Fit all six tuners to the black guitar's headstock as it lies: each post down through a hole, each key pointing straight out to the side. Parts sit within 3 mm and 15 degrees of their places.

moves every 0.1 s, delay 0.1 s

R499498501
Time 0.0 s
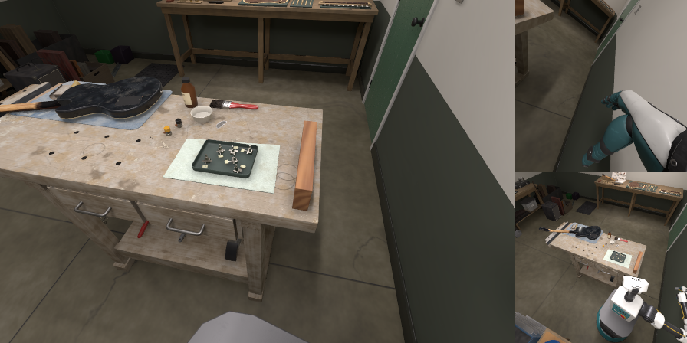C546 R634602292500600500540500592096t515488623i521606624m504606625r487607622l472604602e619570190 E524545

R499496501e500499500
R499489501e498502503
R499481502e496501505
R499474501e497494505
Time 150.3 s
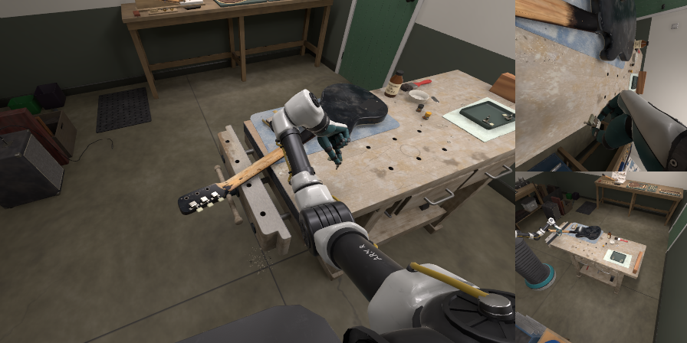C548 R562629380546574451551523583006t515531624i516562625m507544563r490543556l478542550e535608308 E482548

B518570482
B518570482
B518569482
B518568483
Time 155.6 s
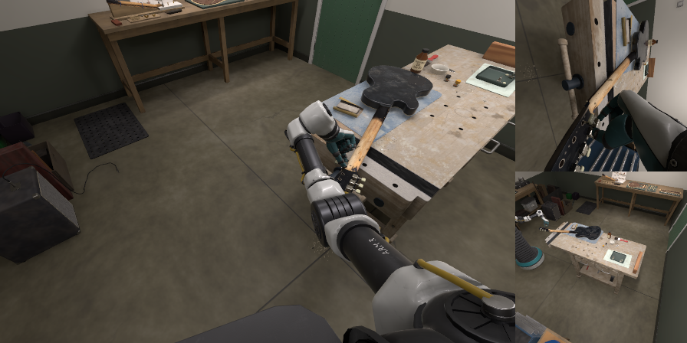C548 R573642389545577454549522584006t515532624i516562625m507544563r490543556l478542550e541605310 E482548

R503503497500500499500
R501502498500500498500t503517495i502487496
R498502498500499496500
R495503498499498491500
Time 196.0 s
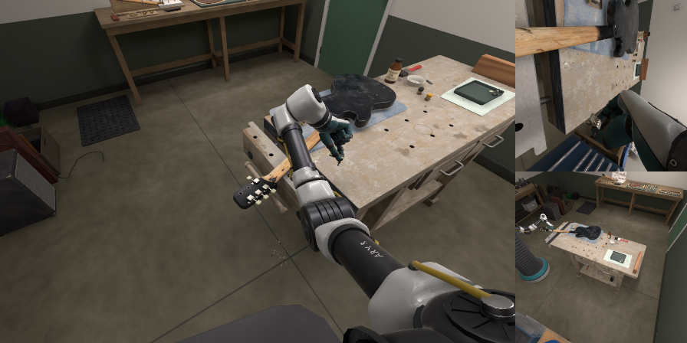C548 R563626381546574451552523582008t516531624i516562625m506545564r490543557l478541551e535606309 E482548

B516569484
R499498498 B516568485
B516568485
B516566485
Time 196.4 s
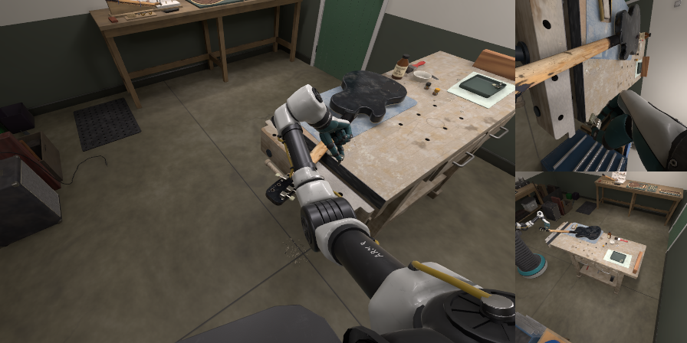C548 R564626381546574451552523582008t516531624i516562625m506545564r490543557l478541551e535606310 E482548

B515563486
B514560487
B513557487
B512553488
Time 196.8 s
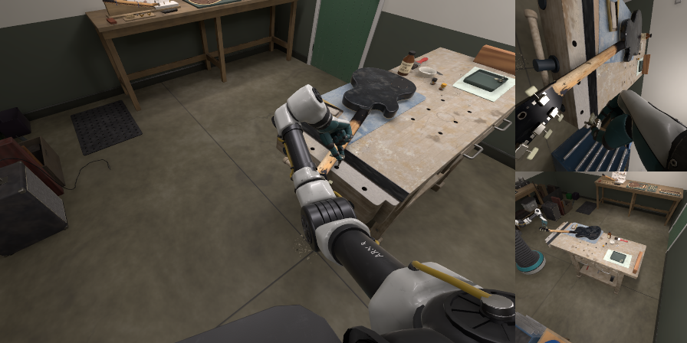C548 R564626381546574451552523582008t516531624i516562625m506545564r490543557l478541551e536606309 E482548

B511548489
B510543490
B509538491
B507533493
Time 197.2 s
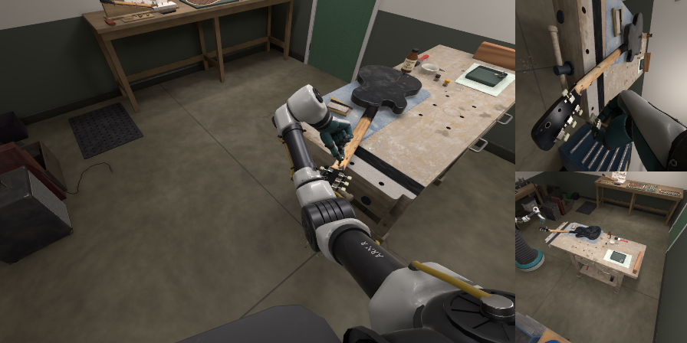C548 R564626381546574451552523582008t516531624i516562625m506545564r490543557l478541551e536606310 E482548

B506527494
Rt500506499 B505521495
B503515497
B502509498
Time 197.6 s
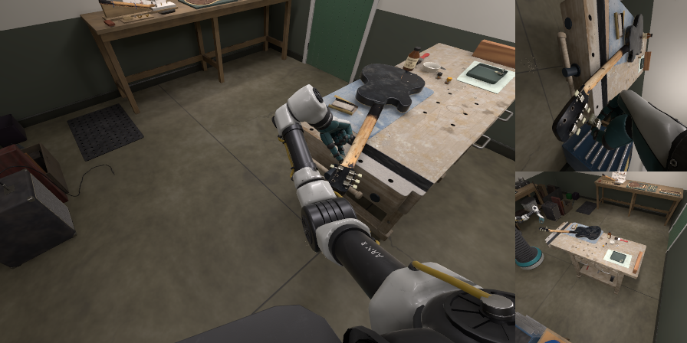C548 R564626381546574451552523582008t516531624i516562625m506545564r490543557l478541551e537606310 E482548

hold
hold
hold
hold
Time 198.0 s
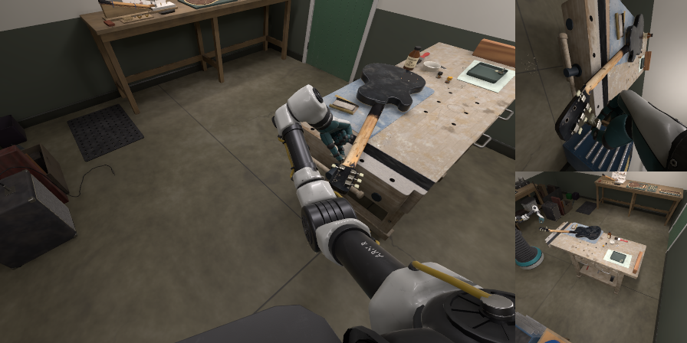C548 R564626381546574451552523582008t516531624i516562625m506545564r490543557l478541551e535606309 E482548

hold
R502509504501498501500
R507521510502495502500
R509526510
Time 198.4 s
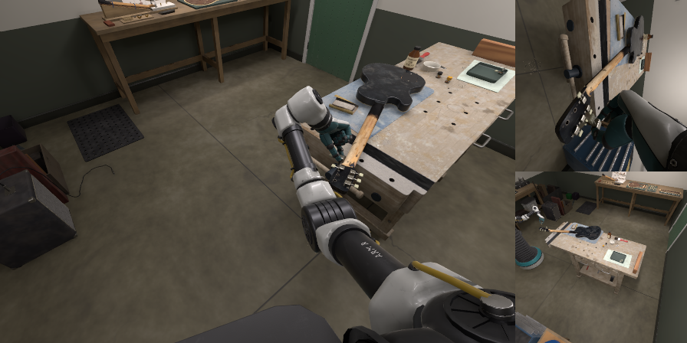C548 R565631383546575453549523584008t516531624i516562625m506545564r490543557l478541551e537607309 E482548

R506523506501497501500t500508498i501492498r500500499
R502518502t500510497i501490497m500500499
R499513499501499500500t500507498i501493498
R498506498t500506498
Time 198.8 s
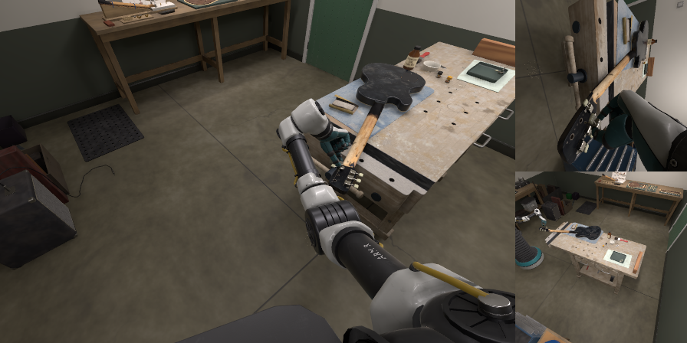C548 R567639385547576454547523586007t515531624i515562625m506545563r490543556l478541551e537608308 E482548

Rm500500501
hold
hold
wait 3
R499497499
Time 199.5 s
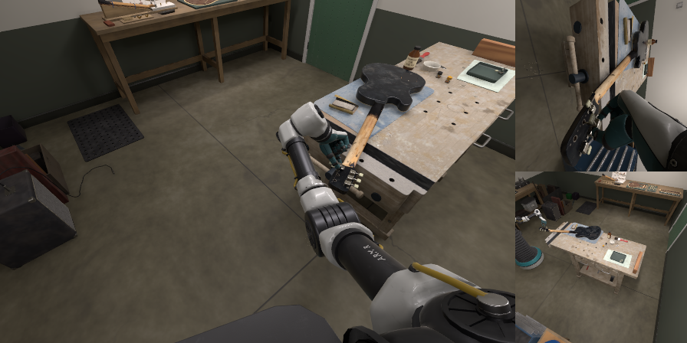C548 R567640385547576455546522586008t515531624i516562625m506545564r490543556l478541551e537608308 E482548

hold
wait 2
R500499498
R501501498501501500500
R503502498
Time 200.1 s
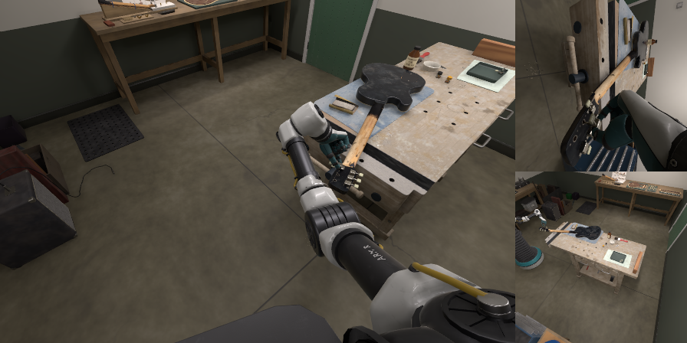C548 R567640385547576455547522586008t515531624i516562625m506545564r490543556l478541551e538608308 E482548

R503503498501501500500
R503503498
R502503498500500499500
R501503498500500497500
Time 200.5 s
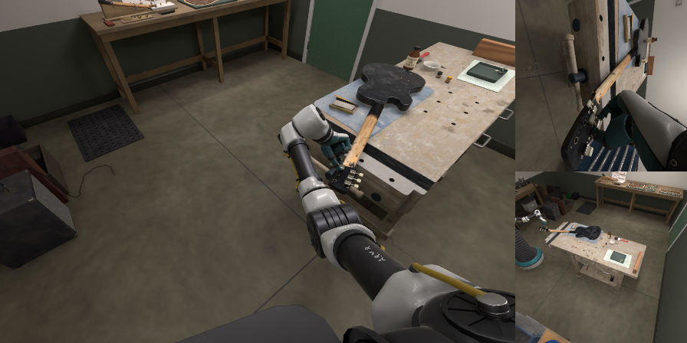C548 R568642385547576455548521585008t515531624i516562625m506545564r490543556l478541551e538609307 E482548

R499503497500499494500
R496503497499498489500
R493504497499497484500
R494504498500497484500
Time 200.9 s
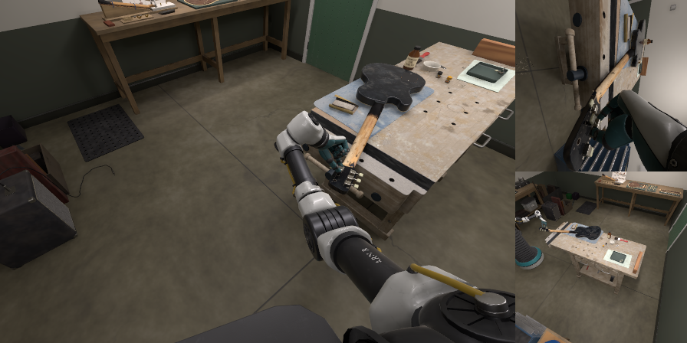C548 R568644384555570455548517586008t515531624i516562625m506545564r490543556l478541551e536610306 E482548

R495505498500497488500
R497503498500498493500t501507498
R497501498500499498500
R498499499500500502500
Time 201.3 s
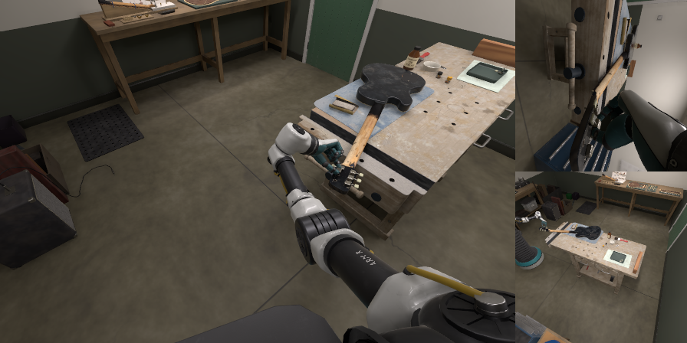C548 R567646384567561457547510588008t515531624i516562625m506545564r490543556l478541551e533611305 E482548

R498498499500501505500
R499497499501502509500t502507499
R502498499501503513500
R504499499501503514500
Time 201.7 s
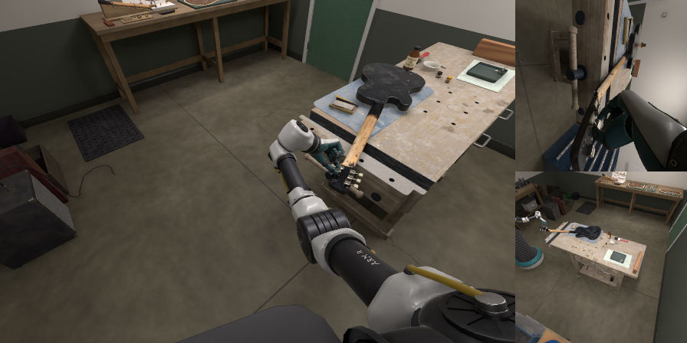C548 R567646384558569456548515586008t515531624i516562625m506545564r490543556l478541551e534610305 E482548

R505500498500502513500
R503501498500502509500
R501503498
R500502498501501502500
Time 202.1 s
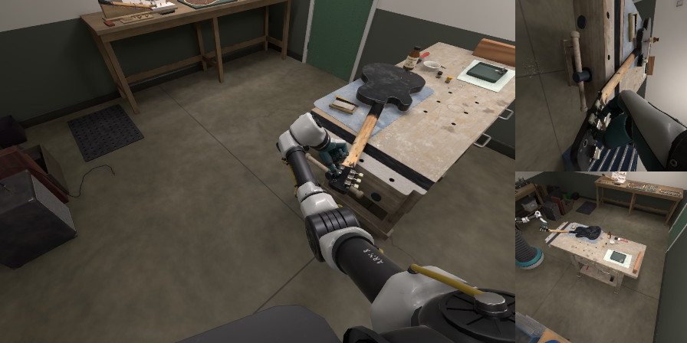C548 R568648384547576455548521585008t516531624i516562625m506545564r490543556l478541551e538610306 E482548

hold
hold
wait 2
Rt500505499i500495499
R499499498t500502499i500498499
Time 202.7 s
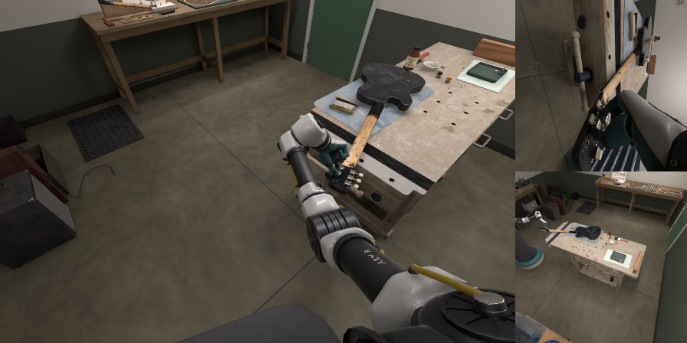C548 R568648384546577455548521585008t516531624i516562625m506545564r490543556l478541551e538610306 E482548

Rt500499500i500501500
Rt500497500i500503500
Rt501497500i500503500
hold
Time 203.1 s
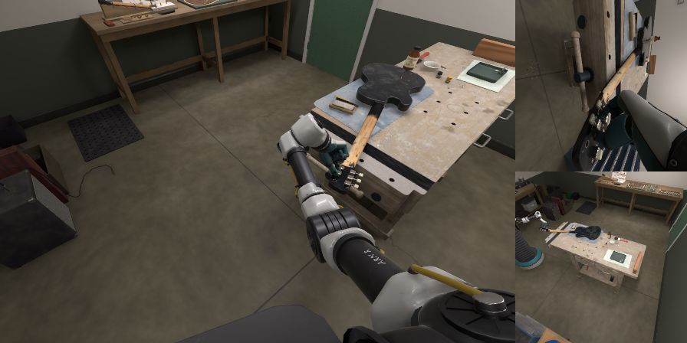C548 R568648384546577455548521585010t515530624i516564625m506545564r490543556l478541551e538610306 E482548

R500498498t501498500
R500495499i500502500
R501490500i500502500
R503479500
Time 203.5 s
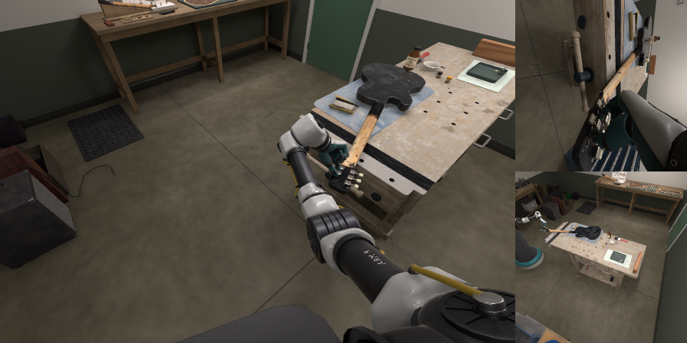C548 R568647384546576455548521585013t516527624i516566625m506545564r490543556l478541551e538610306 E482548

R505471500500499500500m500499504r500499504l500499503
R508470498500496503500t499500500m500500506
R510475495499491508500t499504500i499497500m500499510r500498509l501498508
R514479492499486513500
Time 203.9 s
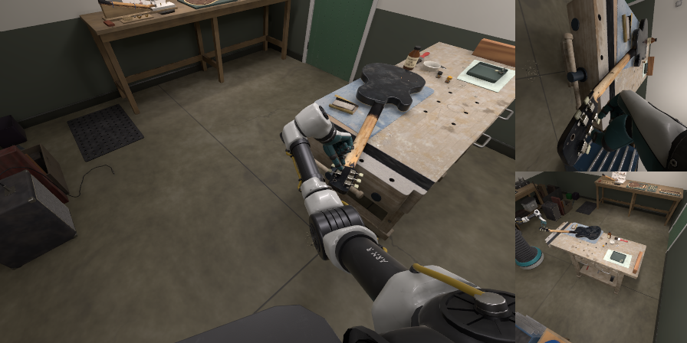C548 R570639384546577456546522586014t516527624i516567625m506544567r490542559l478541553e541610306 E482548

R518481489499481517500i500497500
R520483486499479519500t500503499i500498499m500500501l500500501
R519485485499478519500t500501500i500499500
R518488484499479519500t500504499i500496499m500500499r500500499
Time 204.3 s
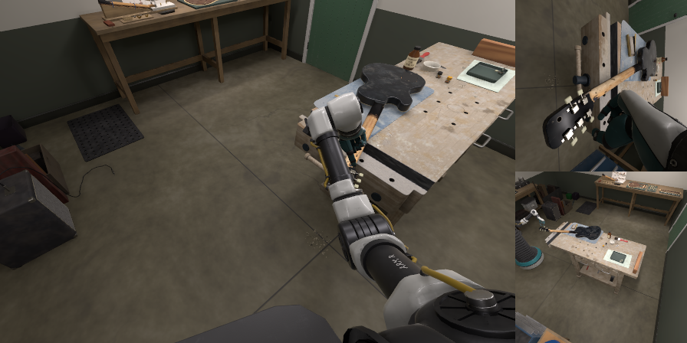C548 R577632380536587467513531594007t515532624i515563625m506544574r490540566l479539560e564611300 E482548

R518490484499480519500t501509498i502490498m500500497r500500497l500500498
R518493483499480519500t501515495i502485495m500500497l501500497
R519494483499480519500t500499501i500501501m500500501r500500501l500500501
R519496482498480519500t499491503i498509503l500500502
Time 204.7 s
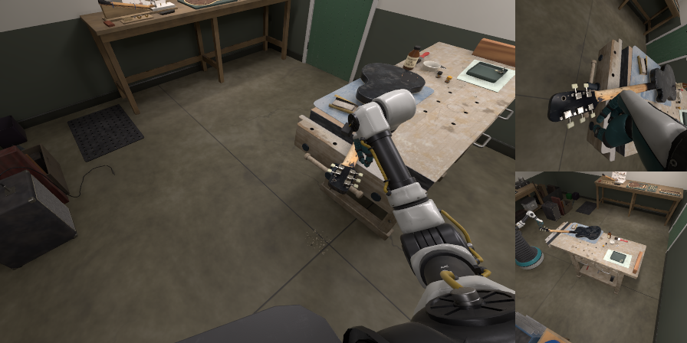C548 R584629374523594474477531592000t516541621i517553622m506544572r490540563l479539557e594599289 E482548

R518496482498480519500
R518497484498480520500
R518497486499480521500
R517498489499479521500
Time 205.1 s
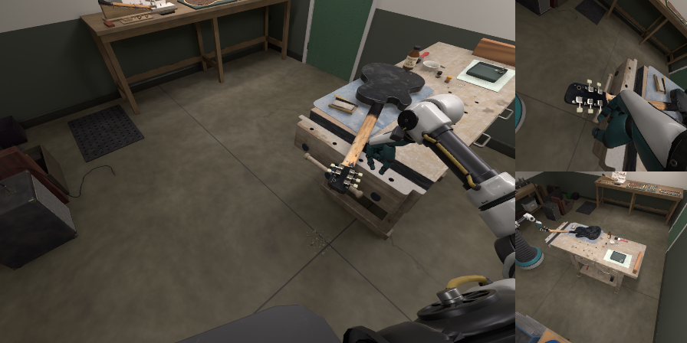C548 R590629368508596475447525581006t515532625i515562625m506544574r490540566l479539560e608582283 E482548

R514498492499480520500
R508499494499482518500
R504499496500485514500
R501499497500488511500
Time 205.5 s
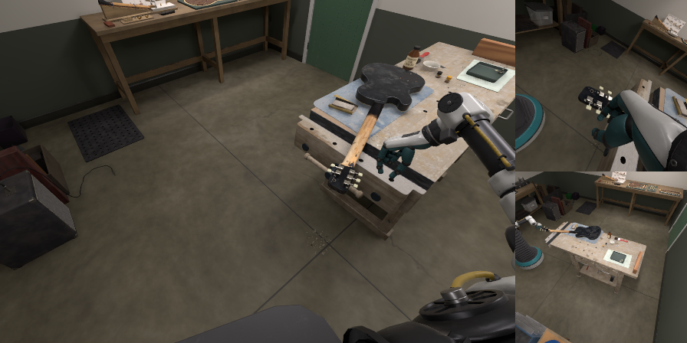C548 R595628364487595473420506560007t515531625i515562625m506544574r490540566l479539560e606581288 E482548

R499499498499493506500
hold
hold
hold
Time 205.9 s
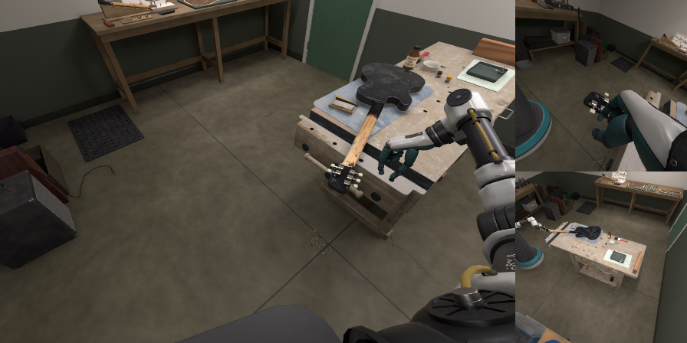C548 R595629364482594471415500553007t515531625i515562625m506544574r490540566l479539560e603583291 E482548

hold
hold
B500498501
B499496501
B499494501
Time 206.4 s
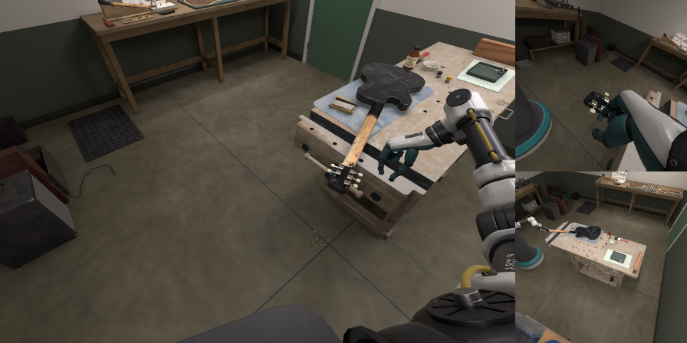C548 R595628364482594471415500553007t515531625i515562625m506544574r490540566l479539560e603583292 E482548

B499493502
B498492503
B498490503
B498489503
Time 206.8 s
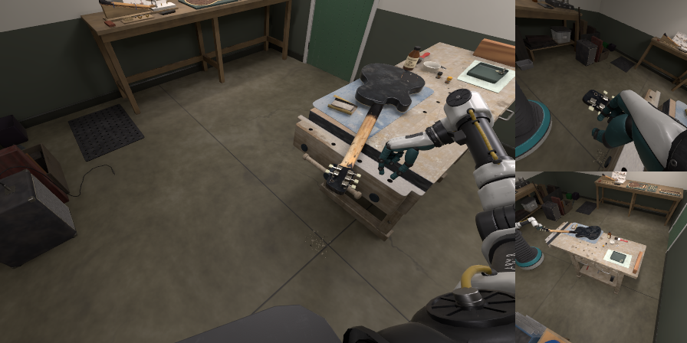C548 R595629364482594471415500553007t515531625i515562625m506544574r490540566l479539560e603583292 E482548

B498488503
B497486504
B497484504
B497483505
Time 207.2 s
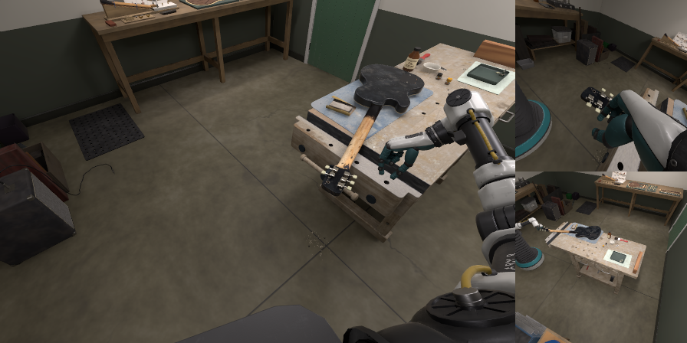C548 R595628364482594471415500553007t515531625i515562625m506544574r490540566l479539560e603583292 E482548

B497482505
B496481506
B496479506
B496477506
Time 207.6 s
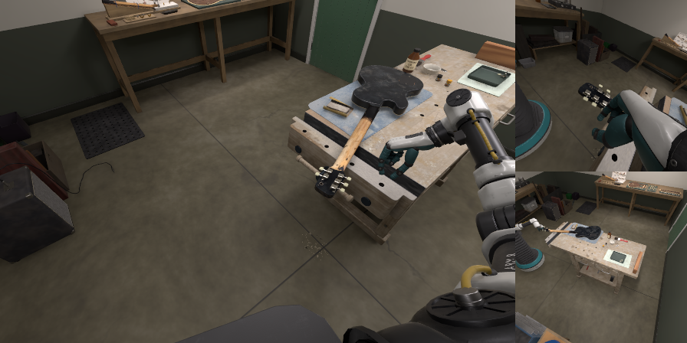C548 R595629364482594471415500553007t515531625i515562625m506544574r490540566l479539560e603583291 E482548

B496476506
B496476507
B495474508
B495473508
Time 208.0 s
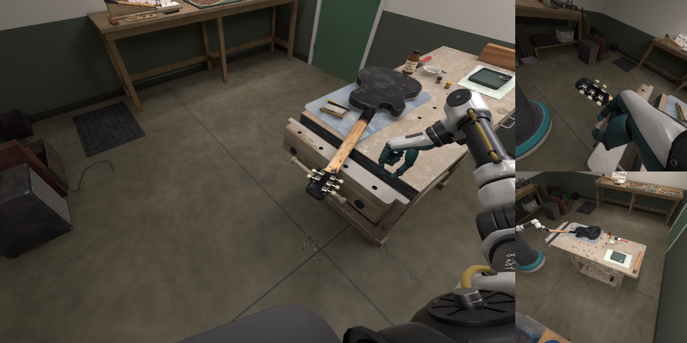C548 R595629364482594471415500553007t515531625i515562625m506544574r490540566l479539560e604583292 E482548

B495472508
B495471508
B494469509
B494468509
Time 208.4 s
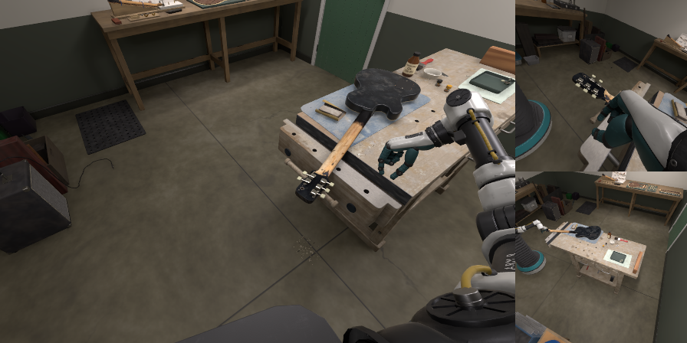C548 R595628364482594471415500553007t515531625i515562625m506544574r490540566l479539560e605583292 E482548

B494468509
B494466509
B494465510
B494464510
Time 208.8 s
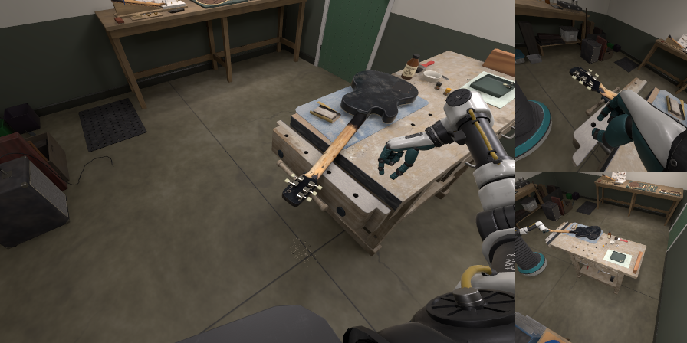C548 R595628364482594471415500553007t515531625i515562625m506544574r490540566l479539560e605583292 E482548

B494464510
B493463511
B493462511
B493461511
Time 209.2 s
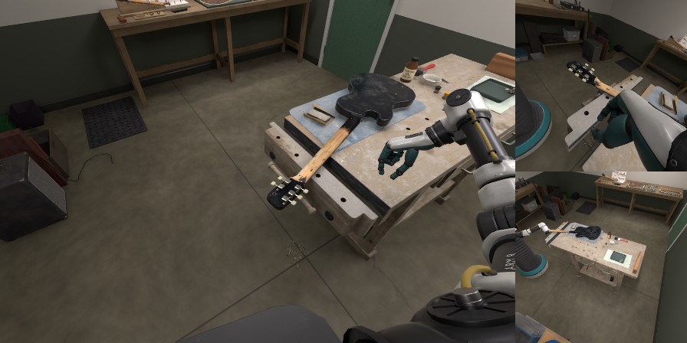C548 R595629364482594471415500553007t515531625i515562625m506544574r490540566l479539560e603583291 E482548

B493460511
B493459512
B493459512
B493458512
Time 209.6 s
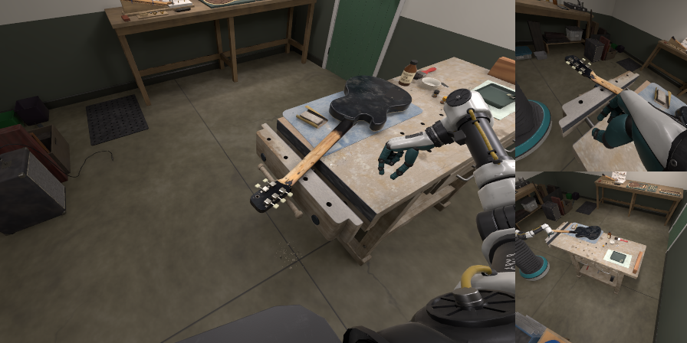C548 R595628364482594471415500553007t515531625i515562625m506544574r490540566l479539560e605583292 E482548

B492458512
B492457512
B492456512
B492456512
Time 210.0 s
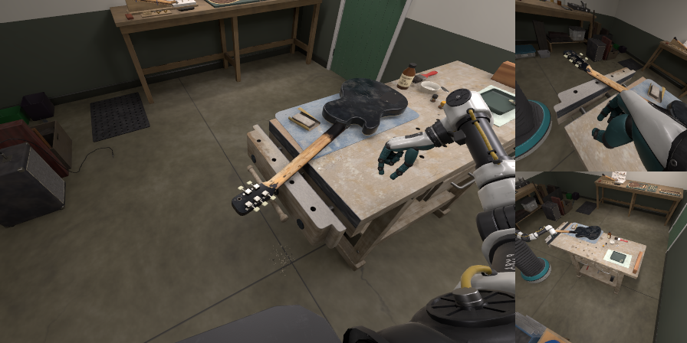C548 R595628364482594471415500553007t515531625i515562625m506544574r490540566l479539560e605583292 E482548

B492456513
B493456513
B492455513
B492455512
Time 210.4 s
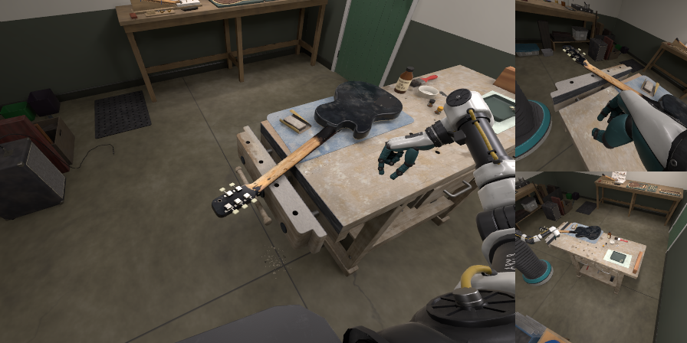C548 R595628364482594471415500553007t515531625i515562625m506544574r490540566l479539560e605583292 E482548

B492454513
B492455513
B492454513
B492454513
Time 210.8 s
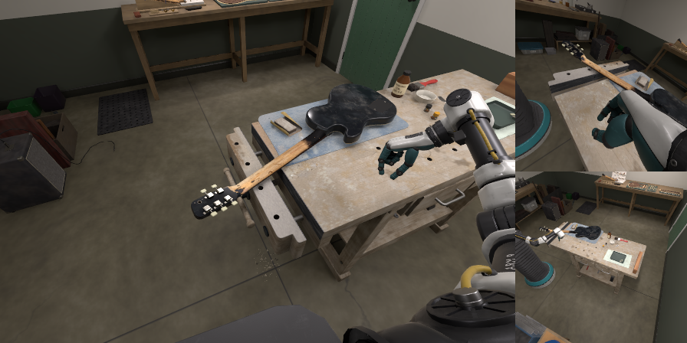C548 R595629364482594471415500553007t515531625i515562625m506544574r490540566l479539560e605583292 E482548

B492454513
B492454513
B492455513
B492455513
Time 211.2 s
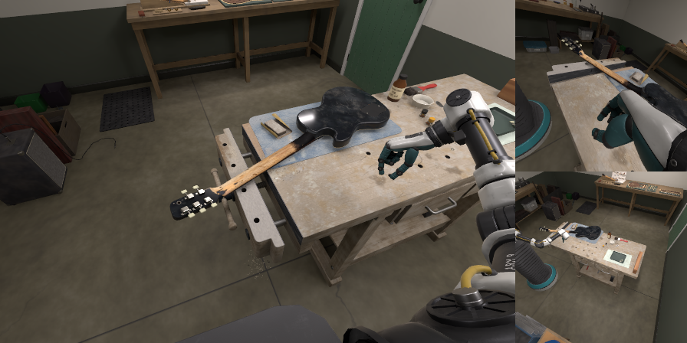C548 R595629364482594471415500553007t515531625i515562625m506544574r490540566l479539560e605583292 E482548

B492455512
B492454513
B492455513
B492456512
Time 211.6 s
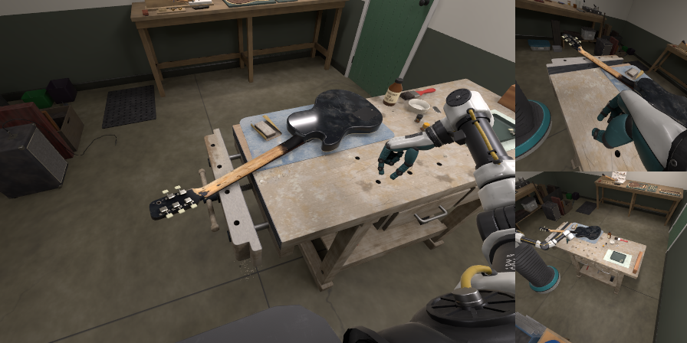C548 R595628364482594471415500553007t515531625i515562625m506544574r490540566l479539560e605583292 E482548

B492456512
B493457513
B493457513
B492457512
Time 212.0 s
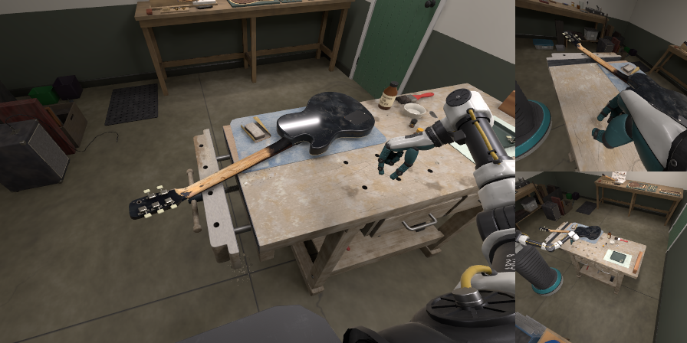C548 R595628364482594471415500553007t515531625i515562625m506544574r490540566l479539560e605583292 E482548

B492458512
B493458512
B493459511
B493459511
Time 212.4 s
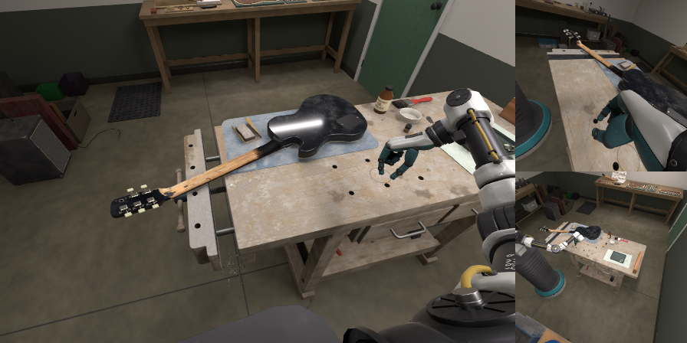C548 R595629364482594471415500553007t515531625i515562625m506544574r490540566l479539560e605583292 E482548

B493461511
B493462511
B493462511
B493463511
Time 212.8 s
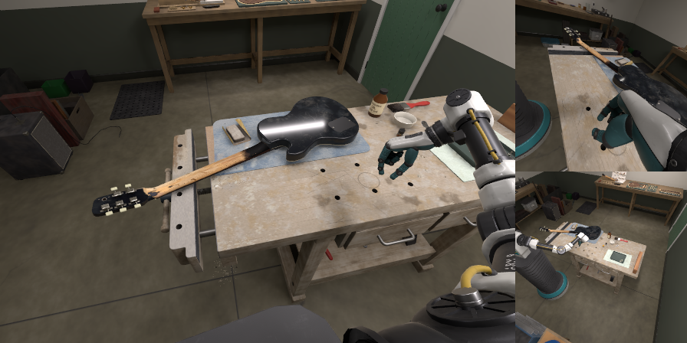C548 R595629364482594471415500553007t515531625i515562625m506544574r490540566l479539560e605583292 E482548

B493464510
B494465510
B494466510
B494466509
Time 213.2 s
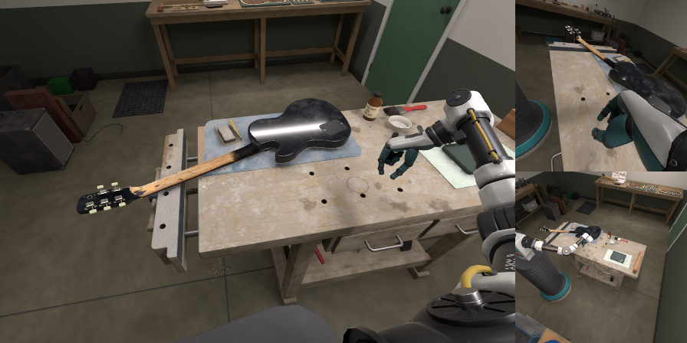C548 R595628364482594471415500553007t515531625i515562625m506544574r490540566l479539560e604583292 E482548

B494468509
B495468509
B495470508
B495471508
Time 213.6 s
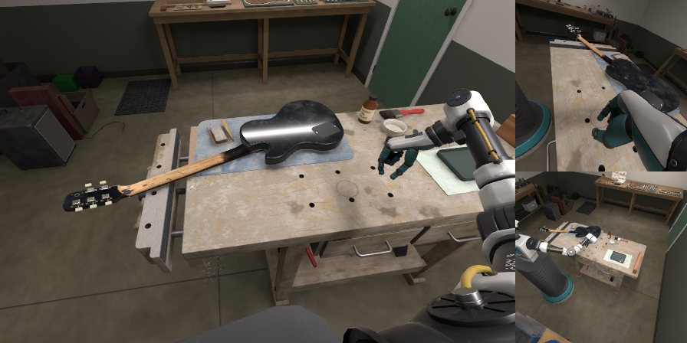C548 R595629364482594471415500553007t515531625i515562625m506544574r490540566l479539560e604583292 E482548

B495472508
B495474508
B495475507
B496476507
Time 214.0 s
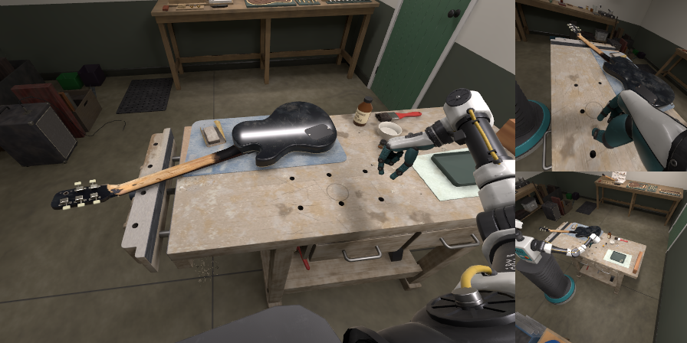C548 R595629364482594471415500553007t515531625i515562625m506544574r490540566l479539560e602583291 E482548

B496477507
B496479506
B496480505
B497481505
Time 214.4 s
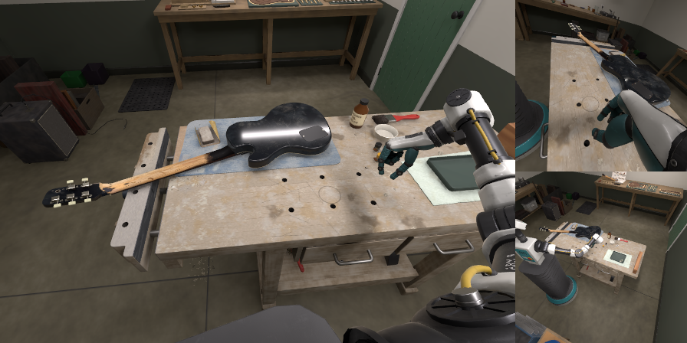C548 R595629364482594471415500553007t515531625i515562625m506544574r490540566l479539560e604583292 E482548

B497483505
B497484505
B497485505
B497486504
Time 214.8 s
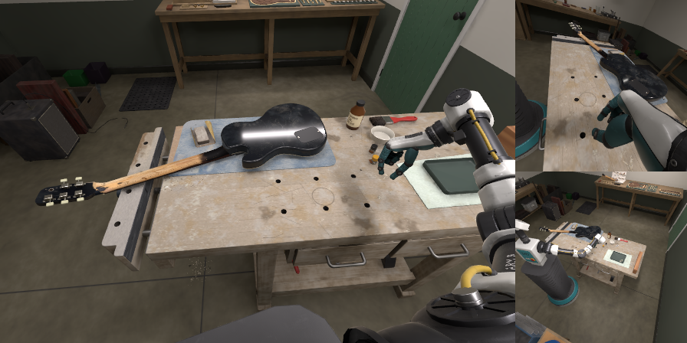C548 R595628364482594471415500553007t515531625i515562625m506544574r490540566l479539560e603583292 E482548

B498488503
B498490503
B498491502
B499492502
